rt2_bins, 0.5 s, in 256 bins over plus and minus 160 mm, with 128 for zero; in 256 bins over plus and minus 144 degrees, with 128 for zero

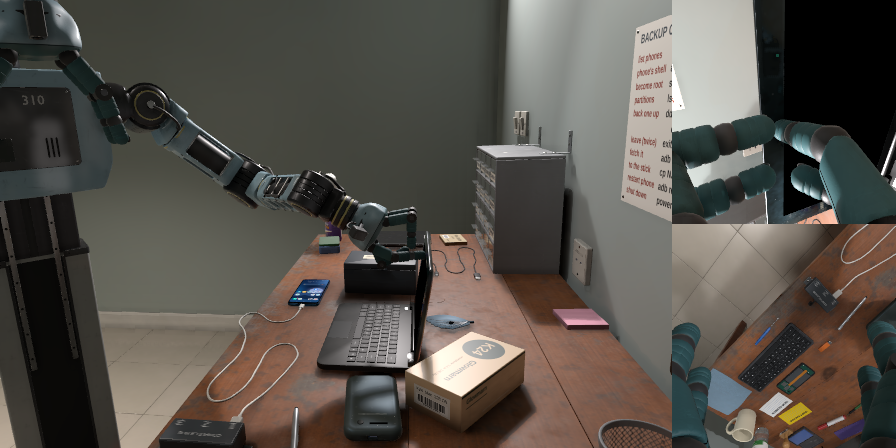R 551 18 409, 0 0 -100, 0 100 0, 112, tips 19 -66 131, 19 66 131, -19 66 131, -19 -66 131. L 559 553 170, 61 61 -50, -36 -35 -86, 0, tips 1 -1 132, 19 -13 105, -19 -13 106, -19 13 106. Camera 1145 -33 416, -80 56 -22, 58 81 -4

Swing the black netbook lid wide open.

0 128 128 128 128 128 128 0 128 128 128 128 128 128 128 128 128 128 128 128 132 132 127 127 129 128 255 128 128 128 128 128 128 128 128 128 128 128 128
